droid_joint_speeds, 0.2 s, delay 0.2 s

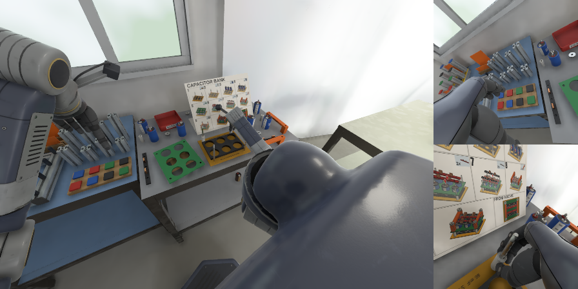R joints 79 50 -60 79 12 -72 72, 476 -628 55, 31 -4 -95, 12 -99 9, 8, tips 16 33 124, 24 59 125, 5 51 123, -10 43 56, -22 42 51. L joints -13 86 -40 71 25 -116 48, 537 -65 327, 0 0 -100, -100 0 0, 96, tips 15 12 123, 21 -106 124, 4 -106 125, -13 -107 122, -28 -104 102. Torso joints 580. Base. Head -48 45. Camera 88 -63 594, 48 -52 -71, -74 -67 0

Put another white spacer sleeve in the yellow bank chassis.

[0.00, 0.00, 0.00, -0.01, 0.00, 0.00, 0.00, 1.00, 0.000, 0.000, 0.000, 0.000, 0.000, 0.000, 0.000, 0.000, 0.000, 0.000, 0.000, 0.000, 0.000, 0.000, 0.000, 0.00, 0.00, 0.00, -0.01, 0.00, 0.00, 0.00, 0.00, 0.000, 0.000, 0.000, 0.000, 0.000, 0.000, 0.000, 0.000, 0.000, 0.000, 0.000, 0.000, 0.000, 0.000, 0.000, 0.000, 0.000, 0.000, 0.00, 0.00, 0.00]
